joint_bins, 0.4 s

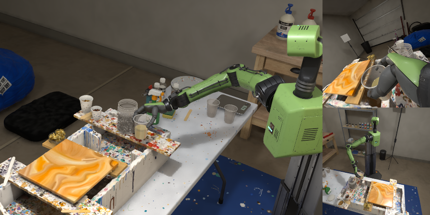R joints -25 73 89 1 141, 505 -493 341, 63 56 -54, 67 -74 1, 64, tips 15 7 125, 21 86 125, 4 86 125, -13 83 122. Torso joints 861. Camera 940 1185 1473, -26 -82 -52, -96 25 8

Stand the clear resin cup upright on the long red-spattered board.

115 135 95 190 122 130 128 128 128 128 128 128 128 128 128 128 128 128 128
